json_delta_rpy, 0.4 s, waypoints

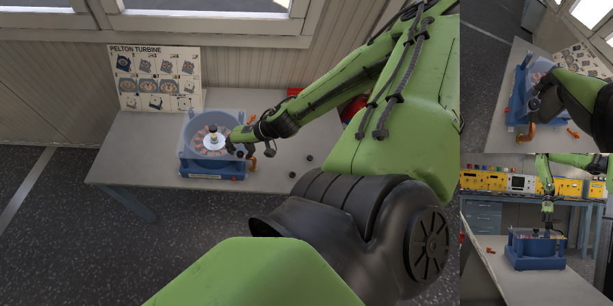R 374 -291 175, -1 0 -100, 89 46 0, 39, tips 15 20 125, 24 74 125, 6 74 125, -10 41 66. Base. Head -37 57. Camera 105 -42 744, 43 -33 -84, -61 -80 0

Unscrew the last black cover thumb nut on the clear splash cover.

{"arm": {"position": {"x": -0.1, "y": 0.1, "z": 1.2}, "rotation": {"roll": -2.3, "pitch": 4.0, "yaw": -26.6}, "thumb": {"thumb_x": 0.1, "thumb_y": 0.1, "thumb_z": 0.0}, "index": {"index_x": 0.0, "index_y": 0.1, "index_z": 0.0}, "middle": {"middle_x": 0.0, "middle_y": 0.1, "middle_z": 0.0}, "ring": {"ring_x": 0.0, "ring_y": 0.0, "ring_z": 0.1}}}
